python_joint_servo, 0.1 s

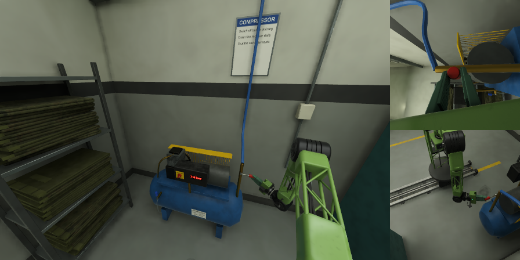R joints 12 66 107 117 96 89, 946 23 761, 61 77 17, 22 5 -97, 24. Torso joints 544. Base. Camera 27 222 1502, 88 27 -38, 29 -96 0
arm.servo_j([0.218, 1.144, 1.860, 2.042, 1.683, 1.553])
arm.gripper.move(0.024)
torso.move(0.544)
base.move(0.000, 0.000, 0.000)

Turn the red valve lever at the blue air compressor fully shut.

arm.servo_j([0.216, 1.148, 1.855, 2.046, 1.680, 1.566])
arm.gripper.move(0.052)
